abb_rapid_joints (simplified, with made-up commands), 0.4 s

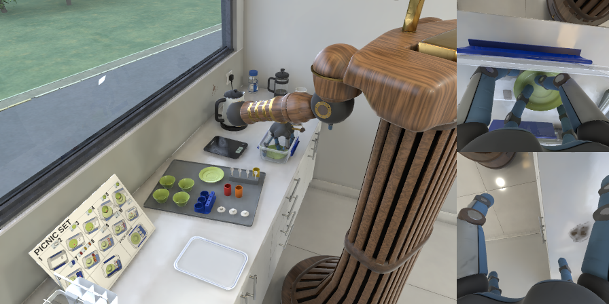R joints 71 73 -105 103 71 -80 61, 607 -425 119, -1 2 -100, 90 -43 -2, 195, tips 0 -110 179, 146 0 158, 0 110 179, -146 0 157. L joints 13 66 -103 85 66 -76 68, 607 -93 37, 0 0 -100, -98 18 0, 10, tips 0 18 179, 50 -2 180, -1 -12 179, -102 2 178. Torso joints 503. Base. Camera -478 1032 1102, 67 -47 -57, -59 -81 -2
T_ROB_R: MoveAbsJ [71.4,73.4,-105.0,103.0,71.2,-79.6,61.0], v10, fine, tool0;
T_ROB_R: g_MoveTo 195.4;
T_ROB_R: Set_thumb [0.0,-109.6,179.1];
T_ROB_R: Set_index [145.5,0.1,157.8];
T_ROB_R: Set_middle [0.4,109.6,178.8];
T_ROB_R: Set_ring [-146.0,0.4,157.3];
T_ROB_L: MoveAbsJ [12.6,65.9,-103.3,85.0,66.1,-75.6,68.1], v10, fine, tool0;
T_ROB_L: g_MoveTo 10.3;
T_ROB_L: Set_thumb [0.0,18.3,179.2];
T_ROB_L: Set_index [49.7,-1.5,180.2];
T_ROB_L: Set_middle [-0.7,-11.6,179.0];
T_ROB_L: Set_ring [-101.6,1.8,178.0];
Set_torso [503.3];
Set_base [0.0,0.0,0.0];

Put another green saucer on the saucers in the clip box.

T_ROB_R: MoveAbsJ [71.4,73.4,-105.0,103.1,71.2,-79.6,61.1], v10, fine, tool0;
T_ROB_R: Set_thumb [0.0,-110.2,179.2];
T_ROB_R: Set_index [144.8,0.3,158.3];
T_ROB_R: Set_middle [0.4,109.9,179.2];
T_ROB_R: Set_ring [-145.3,0.4,158.0];
T_ROB_L: MoveAbsJ [12.9,67.2,-101.6,87.1,67.1,-78.0,68.9], v80, fine, tool0;
T_ROB_L: g_MoveTo 11.9;
T_ROB_L: Set_thumb [0.0,16.0,178.4];
T_ROB_L: Set_index [50.6,-1.5,180.2];
T_ROB_L: Set_middle [-0.3,-15.0,178.8];
T_ROB_L: Set_ring [-101.6,0.8,179.0];
Set_base [-0.1,0.2,0.0];
